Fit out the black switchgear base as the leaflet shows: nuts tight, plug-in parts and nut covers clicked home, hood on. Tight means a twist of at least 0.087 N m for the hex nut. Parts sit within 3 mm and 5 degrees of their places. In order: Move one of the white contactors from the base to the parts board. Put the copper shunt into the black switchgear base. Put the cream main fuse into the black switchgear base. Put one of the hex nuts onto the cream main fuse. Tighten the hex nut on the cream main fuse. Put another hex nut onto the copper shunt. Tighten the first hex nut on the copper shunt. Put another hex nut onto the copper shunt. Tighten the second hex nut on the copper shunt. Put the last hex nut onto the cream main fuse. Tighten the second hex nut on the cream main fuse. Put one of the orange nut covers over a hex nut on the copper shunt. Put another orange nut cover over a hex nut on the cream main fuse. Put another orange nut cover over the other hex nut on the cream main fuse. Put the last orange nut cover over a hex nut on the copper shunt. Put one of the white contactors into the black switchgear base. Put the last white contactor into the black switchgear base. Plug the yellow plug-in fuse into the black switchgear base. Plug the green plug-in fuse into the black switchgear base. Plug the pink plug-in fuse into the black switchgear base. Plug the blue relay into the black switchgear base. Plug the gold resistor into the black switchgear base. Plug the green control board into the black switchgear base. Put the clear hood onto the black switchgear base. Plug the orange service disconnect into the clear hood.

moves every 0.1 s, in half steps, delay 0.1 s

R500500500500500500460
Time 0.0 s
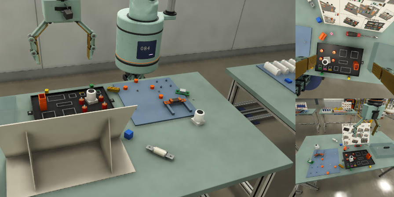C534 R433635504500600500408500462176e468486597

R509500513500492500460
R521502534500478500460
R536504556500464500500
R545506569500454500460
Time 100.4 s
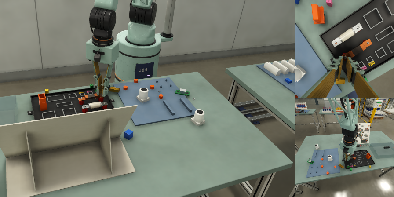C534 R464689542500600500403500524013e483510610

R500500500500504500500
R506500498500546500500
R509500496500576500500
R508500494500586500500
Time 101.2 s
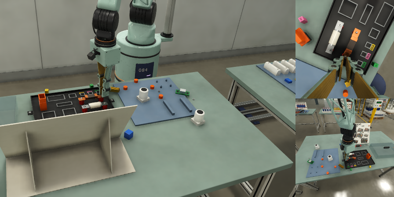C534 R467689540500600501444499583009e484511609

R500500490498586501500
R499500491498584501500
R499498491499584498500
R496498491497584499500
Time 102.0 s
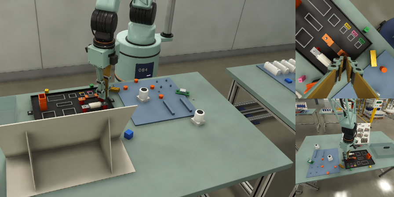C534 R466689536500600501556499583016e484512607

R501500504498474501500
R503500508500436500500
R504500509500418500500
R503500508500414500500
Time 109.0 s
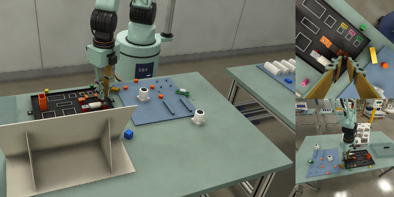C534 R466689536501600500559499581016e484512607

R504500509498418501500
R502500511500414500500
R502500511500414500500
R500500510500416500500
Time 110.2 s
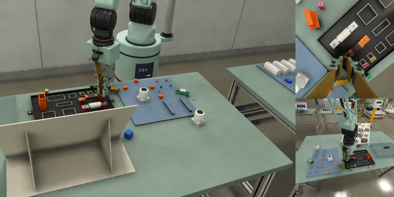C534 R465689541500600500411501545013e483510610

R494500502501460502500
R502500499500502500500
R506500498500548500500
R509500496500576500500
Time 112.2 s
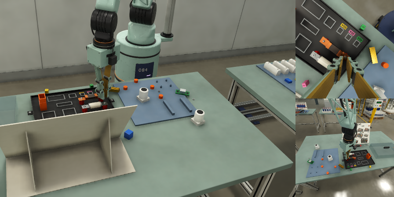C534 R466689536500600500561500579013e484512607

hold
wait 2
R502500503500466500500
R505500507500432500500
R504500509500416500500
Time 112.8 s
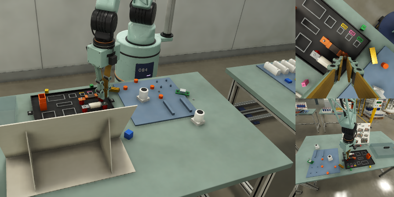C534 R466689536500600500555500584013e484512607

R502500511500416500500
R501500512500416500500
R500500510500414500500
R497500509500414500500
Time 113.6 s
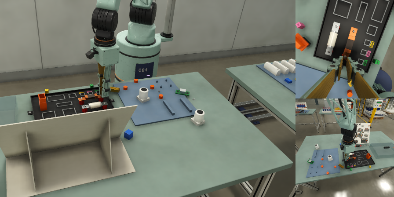C534 R466689540500600500440500580013e484510609

R490500507500416500500
R489500505501416502500
R492500503501432502487
R496500501500460500500
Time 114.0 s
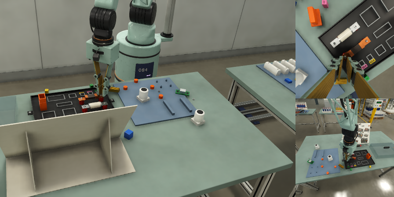C534 R464689542500600500405500532013e483510610

R500500500500502500500
R506502498500546500500
R509502496501576502500
R508500494500586500500
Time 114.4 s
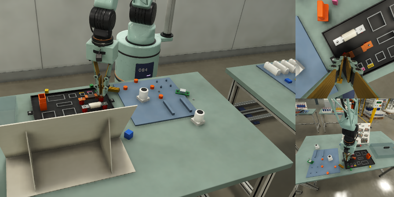C534 R464689542500600500404500528009e483510610

R507500493499586498500
R507500493498586497500
R506500491498586497500
R503500491499586498500
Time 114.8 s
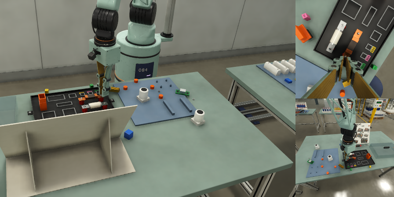C534 R466689540500600500437500578009e484510609

R502500492499586498500
R500500490499586498500
R499500491498586501500
R496500491498586501500
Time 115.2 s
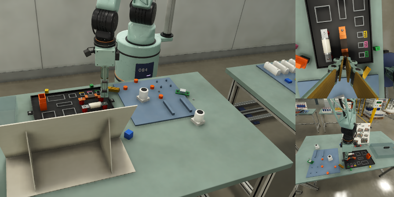C534 R467689538501600501493499600009e484511608

R496500491498584501500
R494500492500580500514
R495500496498556501504
R497500499498522501500
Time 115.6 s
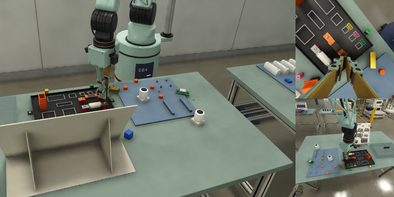C534 R467689536501600501551499586009e484512607

R501500504498474501500
R503502505498438501500
R504500509498418501500
R502500511500414500500
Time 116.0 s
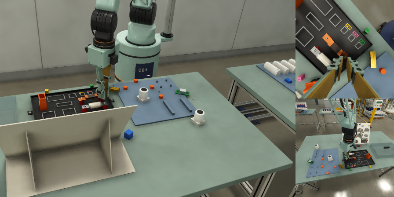C534 R467689537500600500542500591013e484512607

R501500512500414500500
R500500510500416500500
R498500511500416500500
R497500509500416500500
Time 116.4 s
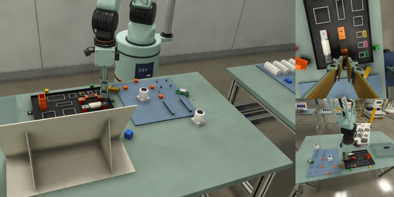C534 R467689539500600500481500598013e484511609

R494498509500416500500
R493500507500416500500
R493500507500416500500
R492500506501416502500
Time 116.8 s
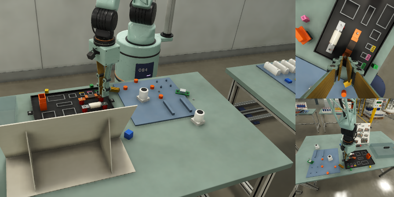C534 R466689541500600499429501570013e483510610

R489500505501416502500
R491500504500432500487
R494500502500460500500
R502500499500502500500
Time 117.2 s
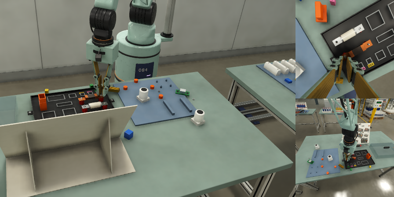C534 R464689542500600500402500520013e482510610

R505500497501548502500
R509500496500576500500
R508500494500586500500
R507500493499586498500
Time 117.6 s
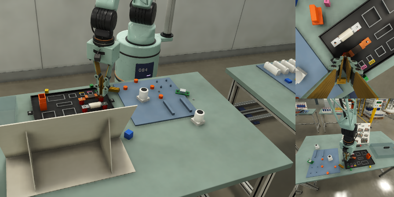C534 R465689541499600500409499542009e484510610

R507500493498586497500
R506500491498586497500
R503500491499586498500
R500500490500586500500
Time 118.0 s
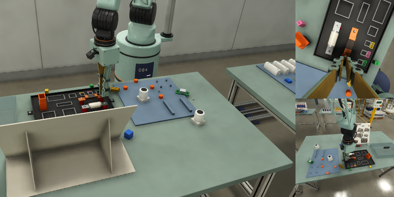C534 R467689540500600500450500586009e484511609

R500500490498586501500
R499500491497586499500
R496500491497586499500
R494500492498586501500
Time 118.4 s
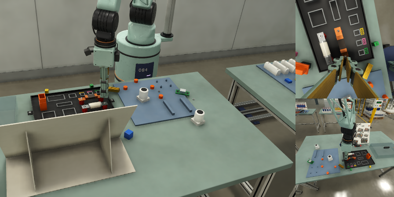C534 R467689538500600501508499600009e484512608

R494500492499582503514
R495500496499556503504
R497500499498528501500
hold
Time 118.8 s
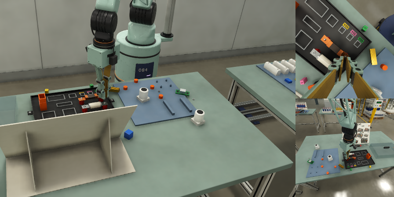C534 R466689536501600501558499581011e484512607

hold
hold
hold
hold
R501500504500466500500
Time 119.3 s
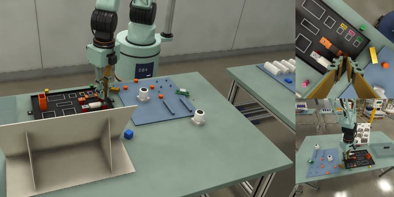C534 R466689536500600500561500579014e484512607

R503500508500432500500
R501500509500416500500
R501500509500416500500
R497500509500416500500
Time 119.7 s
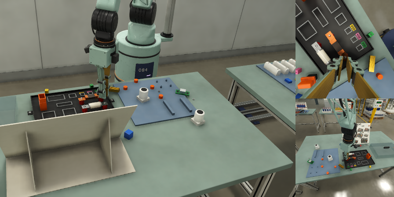C534 R467689537500600500527500596013e484511608

R497500509500416500500
R496500508500424500487
R498500504500454500500
hold
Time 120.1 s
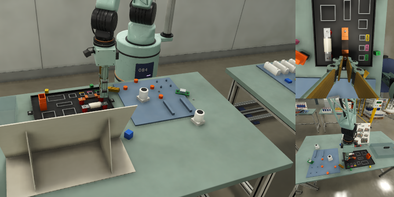C534 R466689539500600500469500595013e484511609

hold
R500500500500506500500
R502500499500524500500
R501500497500542500500
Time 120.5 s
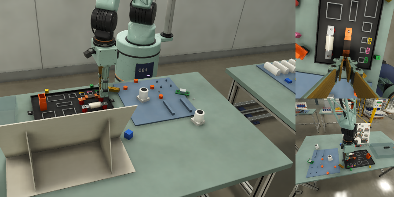C534 R466689539500600499463501593009e484511609

R499500496502550499500
R499500496502552499500
R499500496500554500500
R501500497498550501500
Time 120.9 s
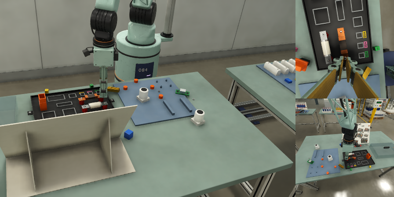C534 R466689538501600501494499600009e483512608

R499500498498530501500
R500500500
R500500500500502500500
hold
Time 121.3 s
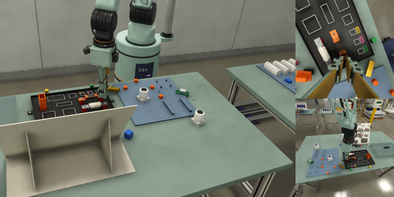C534 R466689538500600500517500599010e484512608

hold
R500500500500500500515
R500500500501500502506
hold
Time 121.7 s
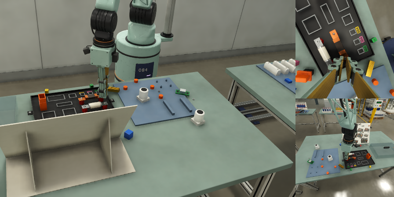C534 R466689538500600500517500599010e484511608

hold
hold
R500500500
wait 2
R507468503500500500504
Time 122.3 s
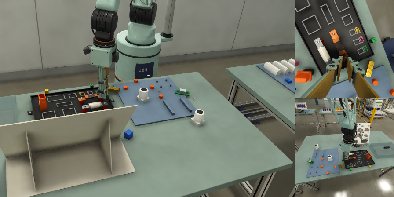C534 R466689538500600500517500598016e484511608

R517438508500498500500
R549432522499484498500
R580458532500466500500
R601482542502458499500
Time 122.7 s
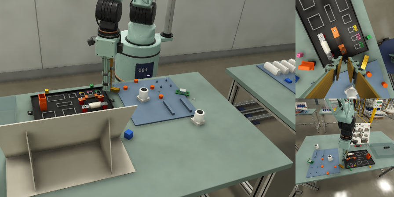C534 R470680540500600499513501599020e488506615

R608492545502458499500
R609502546502458499500
R610502548503458498500
R609502546502458496500
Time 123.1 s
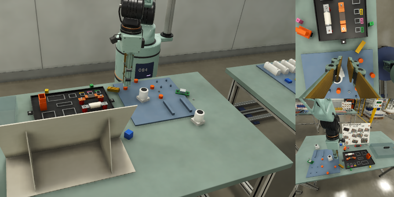C534 R495677550498600499480501598020e500501623

R609502546502458496500
R610502548502458496500
R606508546504458495500
R593530541504464495500
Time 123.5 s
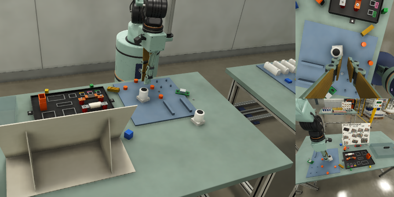C534 R517678559498600499452500588020e511498629

R575556531504472495500
R544562518502484496500
R516550509501494494500
R501528502
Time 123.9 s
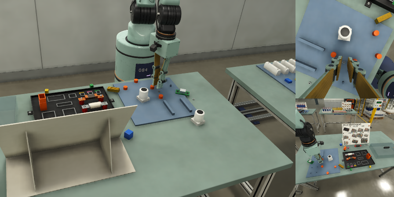C534 R530687565498600500438499578020e520501624

hold
R501500502
hold
hold
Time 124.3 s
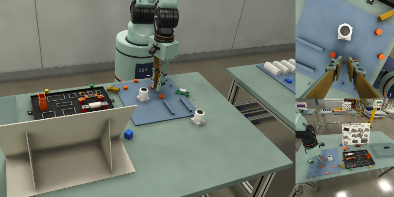C534 R530690565500600500438500578020e520502621

hold
R500516500
R500530500
R500534500
R500522500
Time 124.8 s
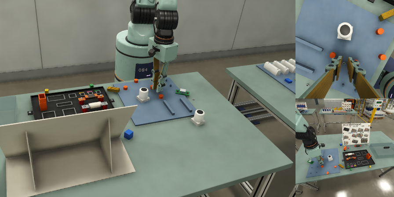C534 R530693565500600500438500578020e520504619

R500512500
hold
hold
R500504500500500500490
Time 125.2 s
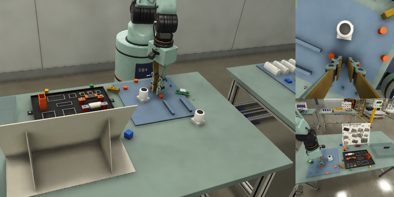C534 R530696565500600500438500578020e521505616

R500504500500500500490
R500504500500500500490
R500504500500500500483
hold
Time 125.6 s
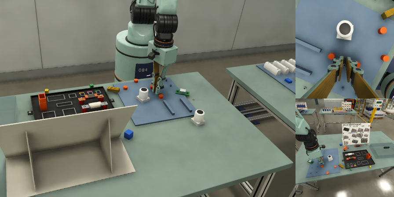C534 R530696565500600500438500578010e521505616

hold
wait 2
R502470499
R499438498
R491408497
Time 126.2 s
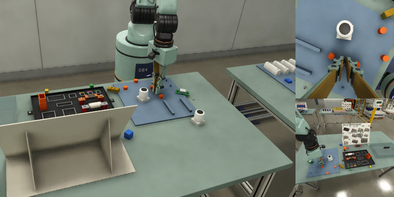C534 R530694564500600500438500578009e520504618

R475410488500498500500
R445434477503488501500
R416468463503478501500
R401498454503474501500
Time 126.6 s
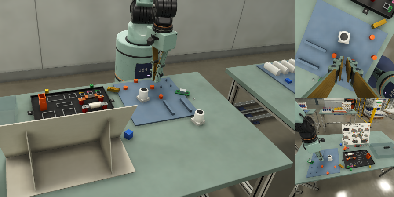C534 R525677562500600499435501576009e515497631

R396504455501474502500
R396510455498474504500
R395510456496474505500
R397510456496474505500
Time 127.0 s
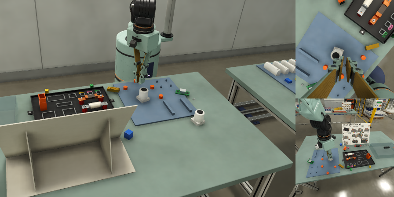C534 R504677553503600501422501563009e504500625

R397510456499474506500
R396510455499474506500
R396510455499476506500
R396508455498476504500
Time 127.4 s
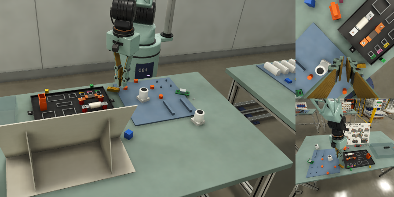C534 R484679544502600501412501547009e494504618

R396510455496474505500
R396512455498474504500
R397512456498474504500
R397510456498476504500
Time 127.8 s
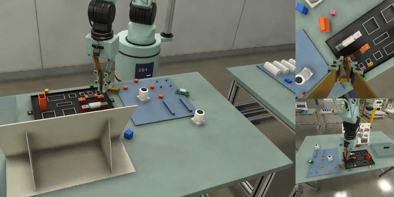C534 R466680536502600501405502533009e482509611

R404510459498476504500
R428518469498482504500
R456526482498490504500
R481520494
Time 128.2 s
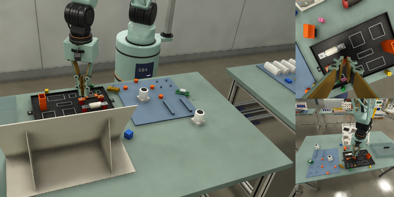C534 R445683527503600501401502515009e472516605

R493508497
hold
hold
R500510500
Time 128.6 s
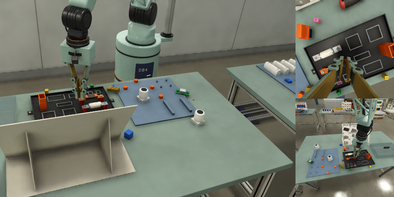C534 R442685526500600500401500513009e471517604

R500516500
R500520500
R500514500
R500508500498500501500
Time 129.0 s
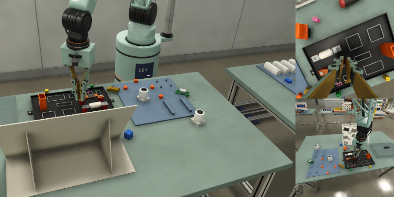C534 R442688526501600500401501513009e471518602

hold
hold
R496504501500536500500
R492504503502572499500
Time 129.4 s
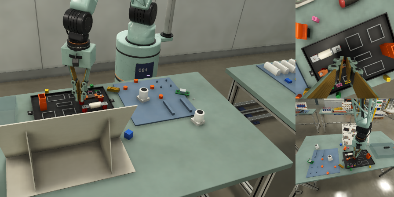C534 R442688526500600500401500513009e471518602

R489504505500588500500
R490504507500588500500
R490504507499586503500
R493504507501586502500
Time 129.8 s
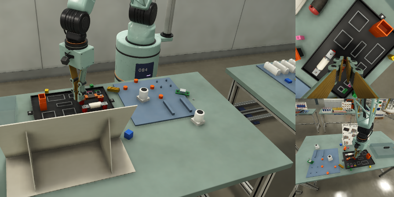C534 R440689527501600499423501564009e469518603

R494504509503586501500
R494504509502588499500
R497504509502588499500
R498504511501588502500
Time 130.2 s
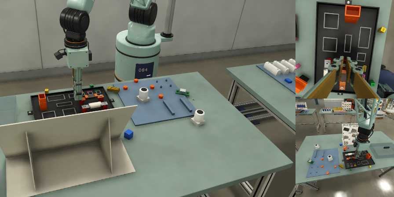C534 R439689529501600499474501597009e469518604

R500502510501588502500
R501502509503586501500
R502502511503586498514
R502502506502566499504
